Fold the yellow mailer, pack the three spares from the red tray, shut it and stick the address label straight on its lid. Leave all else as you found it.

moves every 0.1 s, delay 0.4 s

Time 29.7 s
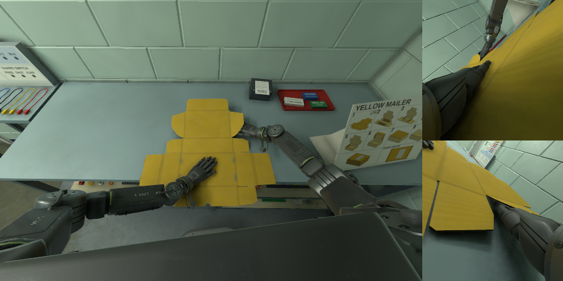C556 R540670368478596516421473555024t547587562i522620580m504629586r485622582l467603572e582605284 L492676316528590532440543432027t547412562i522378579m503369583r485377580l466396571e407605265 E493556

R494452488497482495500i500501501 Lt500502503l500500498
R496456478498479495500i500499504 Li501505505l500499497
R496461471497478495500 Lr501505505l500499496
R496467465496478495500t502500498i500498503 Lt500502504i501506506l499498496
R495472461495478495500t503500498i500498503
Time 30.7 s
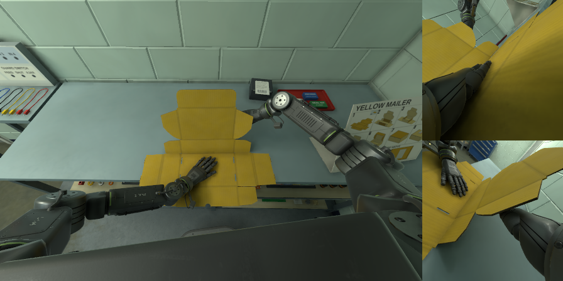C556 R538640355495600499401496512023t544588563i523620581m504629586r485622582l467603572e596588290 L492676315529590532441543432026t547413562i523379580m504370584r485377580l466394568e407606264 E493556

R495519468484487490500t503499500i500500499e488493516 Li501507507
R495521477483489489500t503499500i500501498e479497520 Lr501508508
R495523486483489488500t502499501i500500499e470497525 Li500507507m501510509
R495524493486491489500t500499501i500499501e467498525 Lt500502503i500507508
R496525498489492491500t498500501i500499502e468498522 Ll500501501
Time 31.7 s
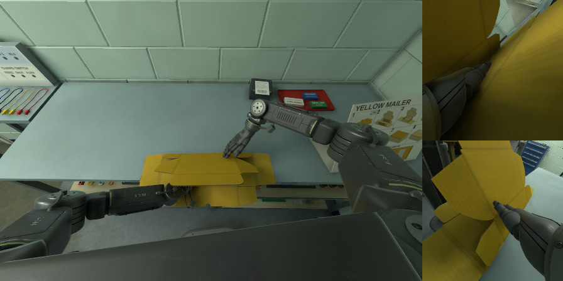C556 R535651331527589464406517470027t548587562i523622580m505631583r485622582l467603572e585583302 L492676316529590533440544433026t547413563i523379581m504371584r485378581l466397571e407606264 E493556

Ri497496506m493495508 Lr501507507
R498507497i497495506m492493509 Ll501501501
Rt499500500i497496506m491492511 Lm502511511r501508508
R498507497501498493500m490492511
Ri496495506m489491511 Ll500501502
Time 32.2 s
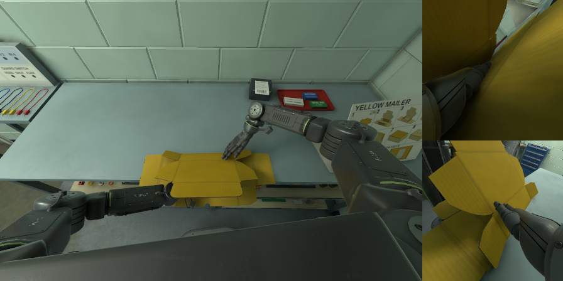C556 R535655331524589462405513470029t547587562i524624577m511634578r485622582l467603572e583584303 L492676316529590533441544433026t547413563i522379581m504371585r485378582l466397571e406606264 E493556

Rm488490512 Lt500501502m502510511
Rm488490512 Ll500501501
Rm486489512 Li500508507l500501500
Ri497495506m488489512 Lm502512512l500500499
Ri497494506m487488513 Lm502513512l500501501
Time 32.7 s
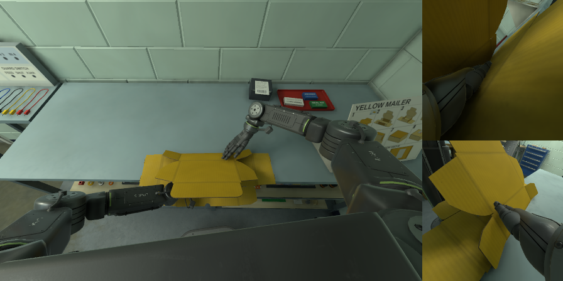C556 R535655331524589462405512470028t547587562i523622580m509633580r485622582l467603572e583584303 L492676316529590533441544433026t547413563i522379581m504371585r485378582l467397572e407606264 E493556

Rm487487513 Li501508508l500500501
Rm486486513 Li501507507l500501501
R500508498i498494506m486486514 Lt501501502m502511510r501508508l500500501
R500500498m485484514 Li501508508m502510510l500500499
R501489498 Lt501502501l500501500
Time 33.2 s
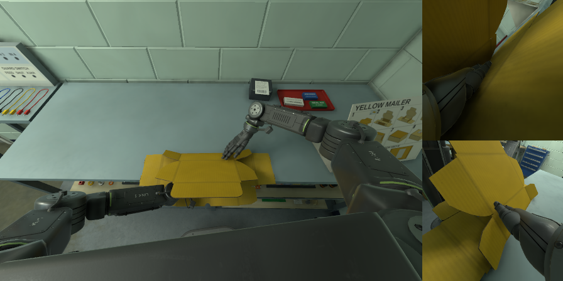C556 R535654331523589462406512469027t547587562i522621581m508632581r485622582l467603572e583584303 L492676316529590533441544433025t547413563i522380581m504371586r485378582l466397572e407606264 E493556

R502481499505502495500i499494505m485483514 Lt501502502l500501500
R505478501510506501500i501495504m491486511 Lt501501502i500509509m501510510l500500501
R506477505515509506500m496490507r501501499 Lt500501502r500509508l500499499
R506476511516510509500i502499501m503501500 Ll500500501
R505477518516510510500i503501500m508509494r501500500 Lt500501502
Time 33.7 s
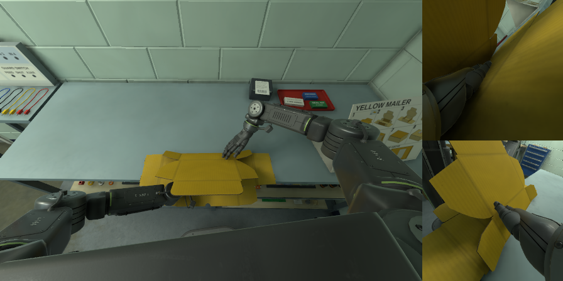C556 R535651331526589463406515470020t547587562i519617585m494622590r484622582l467603572e586582302 L492676316529590533441544433026t547413562i523379581m505370585r486378582l467397571e407606264 E493556

R505478524516511510500m508510493r501499501 Lr501509509
R510483532515513510500t499500500i502503498m507509493 Li500509510
R515488539513515509500i501504496m505506494e511494492 Ll500502502
R525496541511515508500t501500500i500504496m504504496e508497494
R534501537508513506500i500503497e506499494 Li500509509m501510509
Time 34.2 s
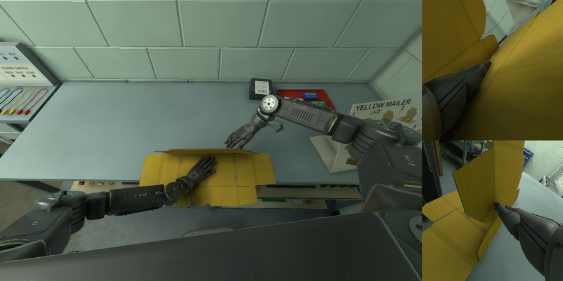C556 R537640338508598484401507489019t546587562i522616586m499623591r485622582l467603572e598577296 L492676316529590533441544433026t547413563i523379581m504371585r485378582l467396571e407606264 E493556

R544506531506511505500e506502493 Ll500500499
R552509527505510503500 Lt501501501i500508508m501511509
R557512525504510503500
R558512524504510502500 Lm501510510
R546512505503509502500 Li500508508m501509509
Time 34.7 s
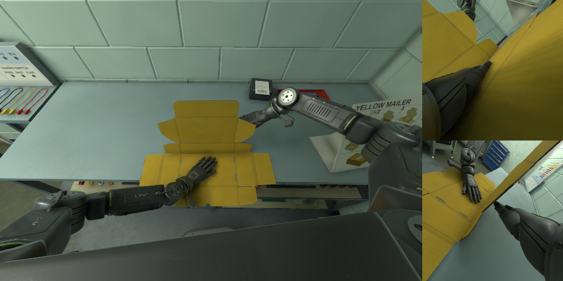C556 R550639354496600496400496509025t547587562i523620581m504629586r485622582l467603572e602576292 L492676316529590533440544433025t547413563i522379581m504371585r485379582l467397572e407606264 E493556

R529512478502508500500
R516511456501506499500 Lm501510510
R510511446500506499500e535484458 Ll500500501
R507509449500505500500
R505508456499504501500 Lm501511511
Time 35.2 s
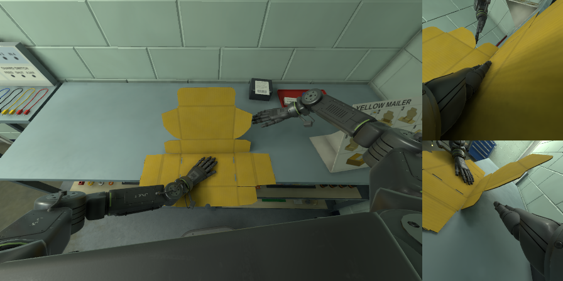C556 R569645356492600502403492522025t547587562i523621581m504629586r485622582l467603572e606577287 L492676316529590533440544433025t547413562i522379581m504371585r485378582l467397571e407606264 E493556

R502506470499503501500 Lr500508509
R501503484 Li500508508
hold
R499500499 Lr501511510
Li500509508r501511511l500500499
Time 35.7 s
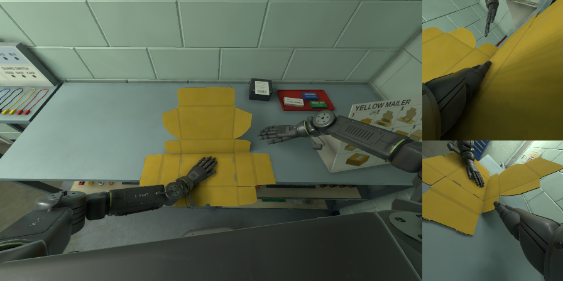C556 R572648339493600502404493528025t547587562i523620581m504629586r485622582l467603572e617571273 L492676316529590533441544433025t547413563i522379581m504371585r485378582l467397572e407606264 E493556

R499501500 Lr501510510
R494515504500498499500 Lr501509508
R488534511500495498500 Li500509508r501511510l500500501
R479546519500494498500 Lm501512511r501509509l500500501
R472548525500495499500 Lr501508508
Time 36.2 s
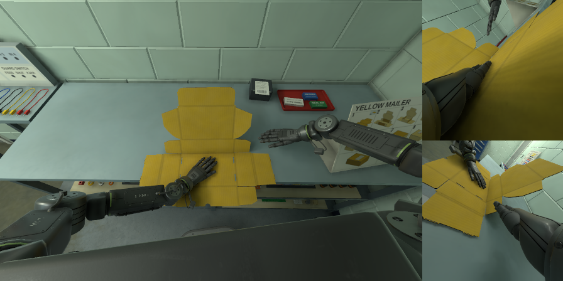C556 R572648337493600502405492529025t547587562i523620581m504629586r485622582l467603572e618571272 L492676316529590534441544433025t547413563i522380581m504371585r485378582l467397571e407606264 E493556

R470542526500497499500 Li500508508
R473533524 Lr500508507l500502502
R481518511 Ll500500499
R490503495e502498500
R497493477500504498500m499498502e522485486 Lr501508508
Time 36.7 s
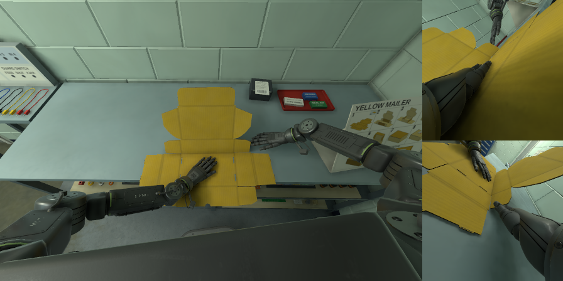C556 R564665345494600501403494523025t547587562i523620581m504629586r485622582l467603572e606585282 L492676316529590534441544433025t547413563i522380581m504371585r485378582l467397572e407606264 E493556

R499487465500508498500e532477477 Li500508509r501509508l500499498
R499485459499514498500e535471471
R497484457499518499500 Li500509509l499499498
R494485458499521499500 Lt500502501r500507508l499499497
R489487460499520499500 Li500508508l499499497
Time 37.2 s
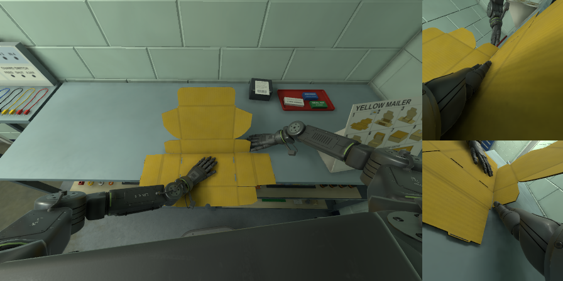C556 R559667342495600501404495526025t547587562i523620581m503629586r485622582l467603572e607584281 L492676316529590534440544433025t547413563i523380581m504371585r485379582l467397572e407606264 E493556

R483487462498519499500 Li500509508l500499497
R478488462497519499500 Ll500499497
R475487465497517498500 Ll500499496
R470485471496511494500i501500499 Lt503501501i500509509l499498495
R465484479494503491500 Lt502501501i500510509r501507507l500499498
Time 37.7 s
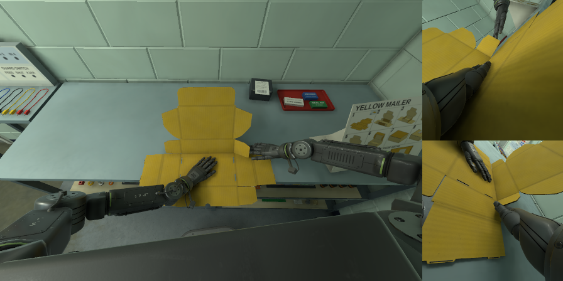C556 R556661323499600500416499555024t547587562i522620582m504628586r485622582l467603572e617573272 L492676316529590533441544433025t545413562i523380581m504371586r485378582l467397572e407606264 E493556

R458486489491498489500i502501499 Lt502501501l500500501
R456489499490496488500i502500500 Lt501501501i500509509m500511512l500500501
R457491509489494486500 Li500510510r500508507l500502503
R463492516489493485500i501501499 Lt501500501l500501502
R470494519490493486500i500501499m501500500 Li500509509
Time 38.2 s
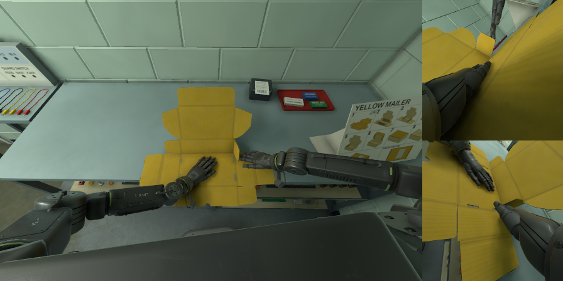C556 R544655313508599493424511564024t547587562i522620581m504628586r485622582l467603572e617576270 L492676316529590533441544433025t545413562i523380581m504371585r485378582l466395569e407606264 E493556

R479496517492494489500i499500500 Li500509509m501516514r501508508
Lt501501501m501511511r501507507l500500499
R496499504498498497500m500502498 Lm501515513l500499499
Rm500501499 Lm501513512r501508508l500500499
R500500500 Ll500501501
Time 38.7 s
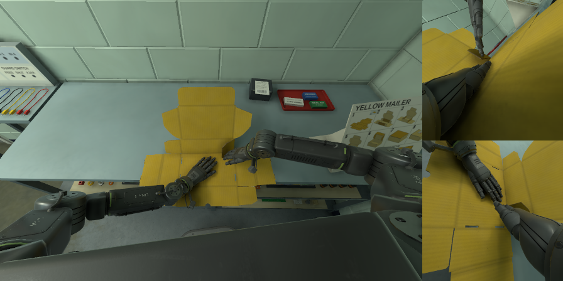C556 R530652318529593480423536553024t547587562i523621581m504627587r485622582l467603572e602586286 L492676316529590534441544433025t547413562i522380581m503371586r485379582l466396571e407606264 E493556

Lm501511510
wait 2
R499495500
R500483500 Lt501501501
R500468500
R500453501e508478507 Lm501512511
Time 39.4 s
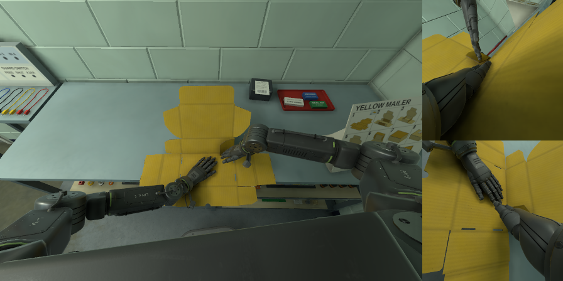C556 R529652319532592479423538551024t547587562i522620581m504628586r485621582l467603572e600586288 L492676316529590533440544433025t547413562i522379581m504371585r485378582l466397571e407606264 E493556

R499451501500499501500e509472509 L498504497
R498466501501494504500e509477505 L499484497
R497485501502489507500 L497471494r501508508
R495497500502486509500 L494471487496500503500i500508507m500510509r501506506
R495501499503485510500 L489480476496500503500t500499499i500498498m500498498r500496496
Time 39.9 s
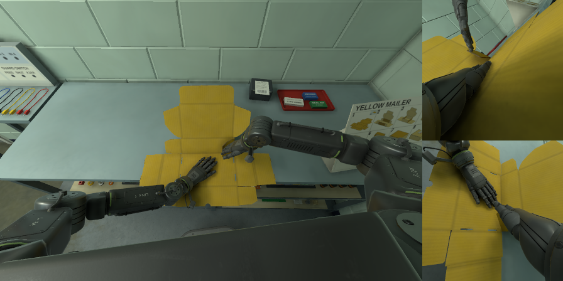C556 R529638319531593479423538551024t547587562i522620581m504628586r485621582l467603572e602580290 L492676316529590533440544433025t547413563i522380582m504371586r485379582l466397572e407606264 E493556

R495502499503485511500 L483487461496500504500i500492492m499492493r499493493e479484493
R495503500503485511500 L478489451495500504500t499499499i500491492m499491492r499493493e475485486
R496503501503485510500 L475489445495500505500m500494494e473485480
R495503501503485510500 L474490443494500505500i500498498m500496496e473487476
R495503501503485510500 L474490442494500505500e474487473
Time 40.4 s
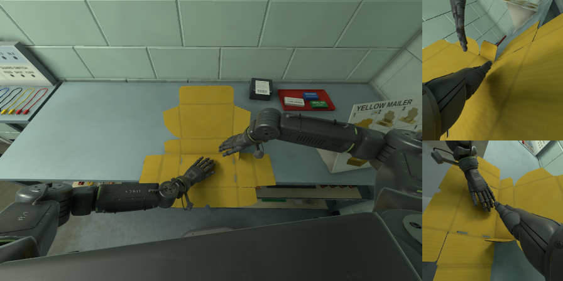C556 R527635319523597488410526536024t547587562i522620581m504628586r485622582l467603572e605576288 L489667308525593529439538431019t548413563i522385587m504378593r486382586l466397572e399598265 E493556

R495503501503485510500 L474490442495500504500e475487471
R496503501504485510500 L475489443495499504500e477486469
R496503501503486510500 L476490446495499504500e479486470
R497503500503488509500 L479491452495500504500e484487473
R498502500502491506500 L484494463e487489479
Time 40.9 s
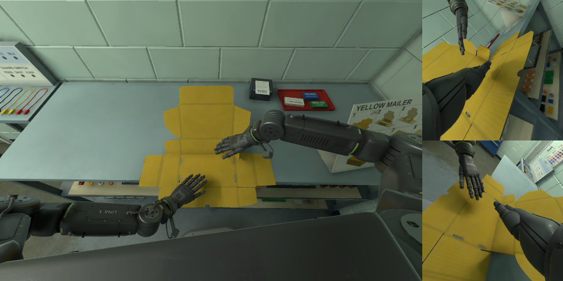C556 R524636320509599495402510515024t547587562i522620581m504628586r485622582l467603572e607576286 L478662284518596521437528428025t546412562i523379582m504371586r485379582l466397572e388592255 E493556

R499501500 L491496479
hold
R499500500500499501500 L499500497
hold
R500500499
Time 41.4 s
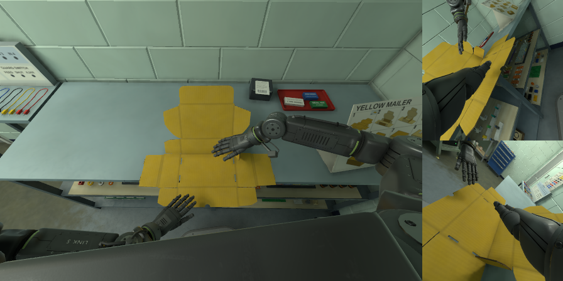C556 R523637321499600500400499498024t547587562i522620581m504628586r485622582l467603572e607577285 L469659266514598516436521426025t546412562i523379582m504371586r485379582l466397572e381587245 E493556

hold
Rt501499500i500500501
Rt513489507i499495507m500497504r501499501
Rt519466522i497487513m500487512r502493507l501498502
Rt506441535i496476518m500472517r503485513l504495506
Rt472426536i497476516m499471513r503480514l507490510
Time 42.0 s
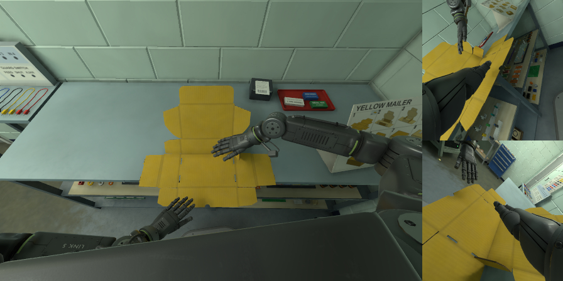C556 R523638321498600500400498498024t547587562i522620581m504628586r485622582l467603572e607578285 L469659265514598516436521426025t546412562i523379582m504371586r485379582l466397572e380587244 E493556

Rt453436521i498484509m499477507r502481511l508489510
Rt461459507i499492504m500487503l505493506
Rt477481498i499496501r501489504
Rt491491498i500497501l501496503
R496502499t494496499m500499500l501497502 L499501498
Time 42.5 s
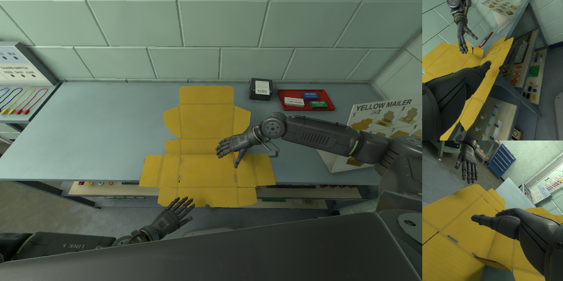C556 R523638321498600500400498498064t547520603i518595602m503599603r488604596l472596580e607578285 L469659265514598516436521426025t546412562i523379582m504371586r485379582l466397572e380587244 E493556

R486507498 L495504495500502500500
R473513497 L489507490500504500500
R460520496500501500500 L483511486500507500500
R452524495 L480514483500508500500
R451525495 L479515482500509500500
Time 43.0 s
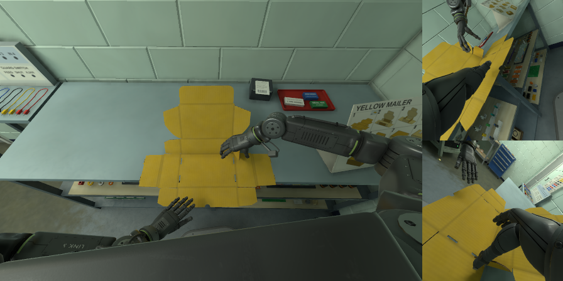C556 R522638321498600500400498498080t514490604i518589604m504590605r489590602l476588586e606578286 L469659265514598516436521426025t546412562i523379582m504371586r485379582l466397572e380586244 E493556

R458524495 L482515483500508500500
R474525496 L488515488
R489528497 L495518493
R498530499e491510499 L499523496
R501529499 L500526497
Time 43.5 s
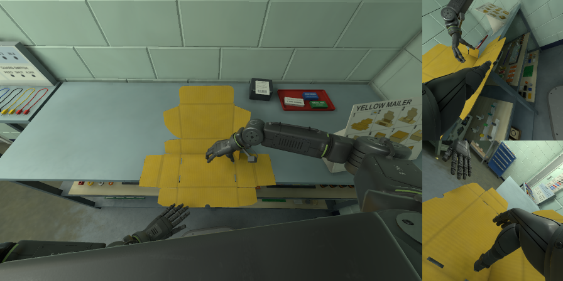C556 R505647320498600499400498498080t512489603i518589604m503589605r489590602l477586587e593589293 L462664259516598515428521434025t546412562i523379582m504371586r485379582l466397572e377582238 E493556

R501525500 L499525497
R500518499 L501520503e508512509
R500511499 L506513514
L510506526
Rm500501501 L513500529500499500500
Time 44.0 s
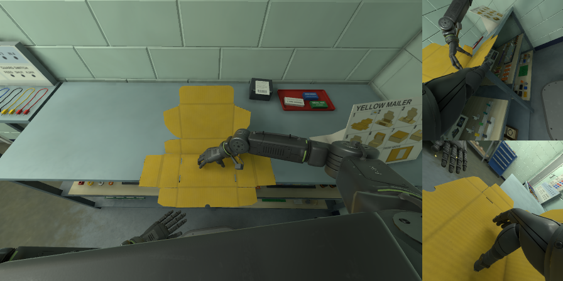C556 R500660319498600499400498498080t512489603i518589604m503589605r489590602l477586587e587594293 L459673256516598514426521436025t546412562i523379582m504371586r485379582l466397572e379586238 E493556

Rt501502501 L514491525500497500500
Rt501503501 L514479514501494499500
L515468509501491499500l500499499
Rm500501501 L517463508500489500500l500498498e500497506
Rt501504501 L520463512499487501500e504501511
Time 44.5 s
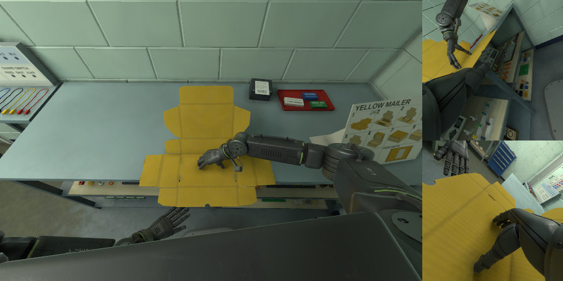C556 R499662320496600500400496499080t512488603i518589604m504589604r489590602l477586587e587594293 L462678264516598514427521435025t546412562i523379582m504371586r485379582l467398572e382590244 E493556

L522466517498483503500e511509516
Rt501505502m500502502 L522470521495482504500e516514521
L519473524491483507500e519512529
Rt501505502 L515477525487487509500
Rt501505501 L511482526484490510500l499498497
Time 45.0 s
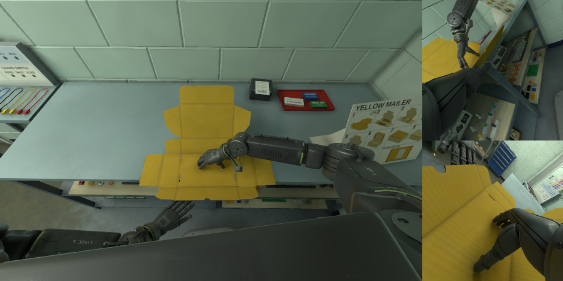C556 R499662320496600501400496499080t512487602i518589604m503589605r489590602l477586587e587594293 L469665269514598516438521424025t546412562i523379582m504371586r485380583l467399574e384590248 E493556

L508486527482493510500l499500499
L506490527481495510500m499497497r499495494l500501500
Rt502505502 L504493525481497510500m498497496r499495494
L503497522483498509500m498498497r499495494
L502499517487499506500m498497496r500499499l500500501
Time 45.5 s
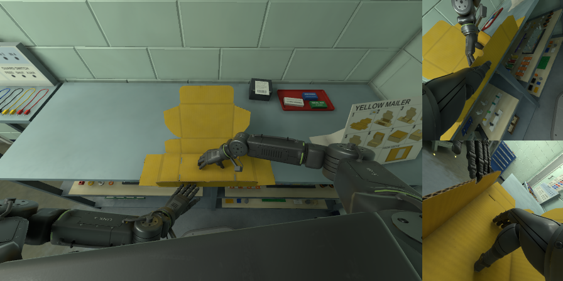C556 R499662320496600501400496499080t512489603i518589604m503590606r489590602l476587586e587594293 L475656279501600501455501411024t547412562i523379582m505373588r486382586l467396571e391593262 E493556

Rt502505501 L501500510492499504500m498496495r500501502
Rm501500500 L499502506496499502500m498496495r500502503
Rm501500500 Lm498495494r500502502
Lm497494494
Rt503506502 Lm497493493
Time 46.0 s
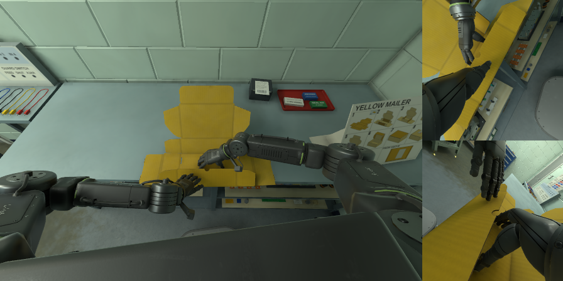C556 R499662320496600501400496499080t512489603i518589604m503590606r489590602l476587586e587594293 L477653287490597477460475412023t547412562i523379582m504375589r485376580l467397572e397590273 E493556

Rt503507502 Lm496493492
Lm496492491l500500499
Rt503506501m502499501 Lm496492490
Rt503505501 Lm495491490
Lm495491488
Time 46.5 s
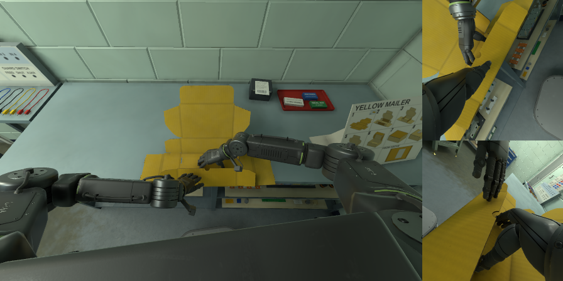C556 R499662321497600501400497499080t512489603i518589604m503590605r489590602l476587586e587594294 L477653287490597477460475412023t547412562i523379582m505375590r485378582l467397572e397590273 E493556

Ll500500501
Lm496489485
Lm496491487l500500501
Rt504504501m503498502 Lm496491487
Rm503497502 Lm496491487
L500502503500500500500l500499498
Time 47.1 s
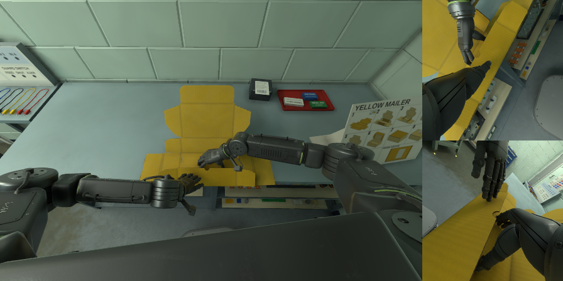C556 R499662321497600501400497499080t512489603i518589604m502591605r489590602l476587586e587594294 L477653287489597477460474412024t547412562i523379582m504373588r485378582l467397571e397590273 E493556

Rm504497501 L499502499503500499500m496491486
L498502494507501497500m497493489
L497502487511501495500m497495491l500499499
L496502482514502493500m498497494e486506476
Rm502496502 L496504478516503492500m498498496e485507471
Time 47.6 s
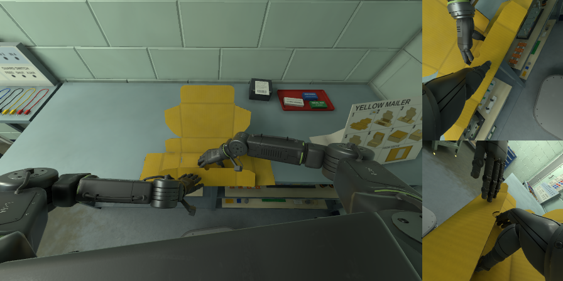C556 R499662320497600501400497499080t513489603i518589604m503591605r489590602l476587586e587594293 L477653286490597478460476412026t547412562i523379582m503368582r485378582l467397572e397590272 E493556

L494506476516504491500m499499497l499499498e484505468
L493508473516506491500m500500498
Rt502504501 L492509472514507492500m500500499
Rm502496501 L492508473512508493500m501501499l500499499
Rm501495501 L493506478509506495500m502503503
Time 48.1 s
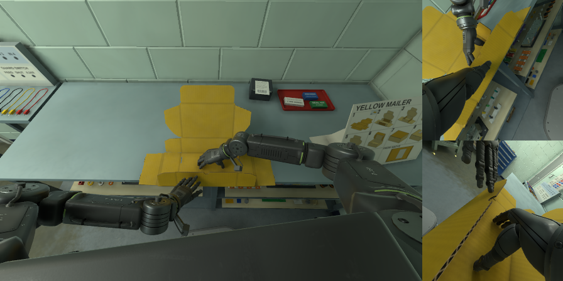C556 R499661320497600501400497499080t514489603i518589604m504591605r489590602l476587586e587594293 L476654280499600499455498411027t546412562i523379582m501366579r485378582l467396571e391593262 E493556

Rt501505501 L496504486505504497500m502503504l500499499
Ll500499498
Lm501500500
Rm502495502 L500500500m500501500
Ll500499499
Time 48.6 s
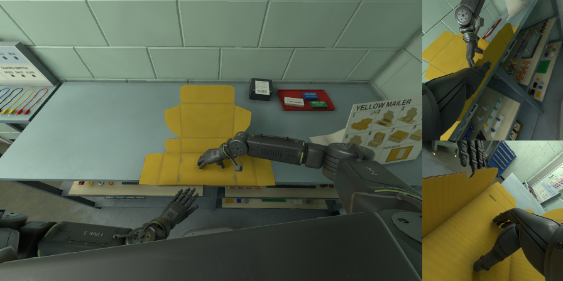C556 R499661320497600501400497499080t513489602i518589604m503590605r489590602l476587586e587594293 L474657270509598515448518417025t546412562i523379582m503371586r485378582l466396571e386593249 E493556

Ll500499499
Rm502494502 Lm500497496
Ll500499498
L500500500
Rt501505501
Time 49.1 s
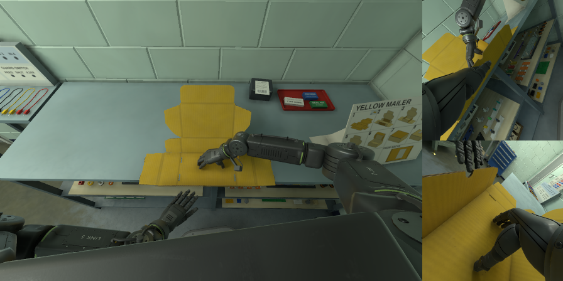C556 R499661320497600501400497499080t513489602i518589604m503591605r489590602l476587586e587594293 L473657270509598515447518417023t546412562i523379582m504375590r485378582l467396571e385593249 E493556

Rm502494502 Ll499499499
Ll499500499
Lm500497496l500499499
Rm502493502 L499500500
hold
Lm500501500l500501501
Lm500497496
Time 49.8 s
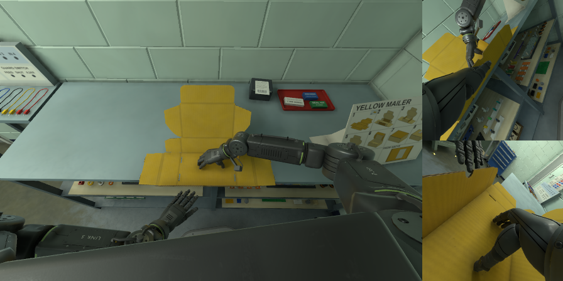C556 R499661320497600501400497499080t513489602i518589604m503591605r489590602l476587586e587594293 L473657270509598515447518417023t546412562i523379582m504374589r485378582l466397572e385593249 E493556

hold
Rm502493502
Lm500497496
Rt500505501 Lm500501500
Rm502492502 Lm500498497
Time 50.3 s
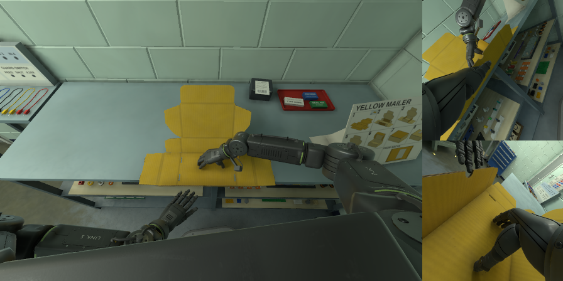C556 R499661320497600501400497499080t513489602i518589604m503590605r489590602l476587586e587594293 L473657270509598515447518417023t546412562i523379582m504374590r485378582l467397572e385593249 E493556

Lm500497496
hold
hold
Lm500497496
hold
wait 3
